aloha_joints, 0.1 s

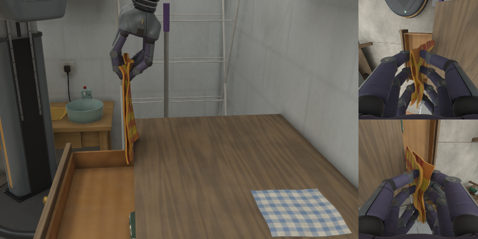R joints 83 18 -78 44 -105 108 -20, 722 -138 1035, -22 -17 -96, -68 -68 27, 1, tips 22 -5 175, 22 15 175, -22 9 177, -22 -11 176. L joints 76 17 -72 64 -92 94 89, 644 -64 1036, -17 -22 -96, 69 67 -27, 0, tips 22 11 176, 22 -9 177, -22 -10 178, -22 11 176. Torso joints 705. Camera 1467 -866 1314, -57 73 -38, 79 62 1
[1.323, 0.297, -1.259, 1.111, -1.614, 1.641, 1.556, 0.00, 0.022, 0.011, 0.176, 0.022, -0.009, 0.177, -0.022, -0.010, 0.178, -0.022, 0.011, 0.176, 1.456, 0.306, -1.360, 0.768, -1.834, 1.884, -0.350, 0.01, 0.022, -0.005, 0.175, 0.022, 0.015, 0.175, -0.022, 0.009, 0.177, -0.022, -0.011, 0.176, 0.705]

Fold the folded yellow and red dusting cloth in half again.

[1.316, 0.291, -1.230, 1.096, -1.565, 1.661, 1.552, 0.00, 0.022, -0.023, 0.155, 0.022, 0.041, 0.140, -0.022, 0.042, 0.140, -0.022, -0.039, 0.141, 1.486, 0.256, -1.386, 0.689, -1.844, 1.963, -0.383, 0.00, 0.022, 0.027, 0.154, 0.022, -0.031, 0.145, -0.022, -0.041, 0.140, -0.022, 0.037, 0.143, 0.705]
